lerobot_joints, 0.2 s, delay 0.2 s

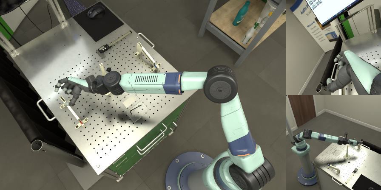R joints 9 52 48 72 54 8 -19, 718 374 134, 5 92 -38, 100 -5 1, 41, tips 15 9 116, 15 86 118, 7 44 74, -10 40 66, -21 39 60. Camera 246 349 914, 31 -27 -91, -66 -76 1
{"j1.pos": 8.7, "j2.pos": 51.5, "j3.pos": 47.8, "j4.pos": 72.2, "j5.pos": 54.4, "j6.pos": 8.2, "j7.pos": -19.0, "grip.pos": 43, "thumb_x.pos": 14.8, "thumb_y.pos": 8.9, "thumb_z.pos": 116.1, "index_x.pos": 15.0, "index_y.pos": 86.2, "index_z.pos": 118.5, "middle_x.pos": 6.5, "middle_y.pos": 43.9, "middle_z.pos": 74.0, "ring_x.pos": -9.8, "ring_y.pos": 40.2, "ring_z.pos": 66.1, "little_x.pos": -21.5, "little_y.pos": 39.0, "little_z.pos": 59.7}

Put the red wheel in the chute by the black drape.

{"j1.pos": 3.3, "j2.pos": 40.0, "j3.pos": 35.8, "j4.pos": 76.2, "j5.pos": 53.0, "j6.pos": 12.4, "j7.pos": -9.0, "grip.pos": 52, "thumb_x.pos": 14.0, "thumb_y.pos": 1.2, "thumb_z.pos": 124.4, "index_x.pos": 14.9, "index_y.pos": 92.6, "index_z.pos": 126.0, "middle_x.pos": 6.5, "middle_y.pos": 43.9, "middle_z.pos": 74.2, "ring_x.pos": -9.8, "ring_y.pos": 40.2, "ring_z.pos": 66.2, "little_x.pos": -21.1, "little_y.pos": 39.0, "little_z.pos": 59.0}
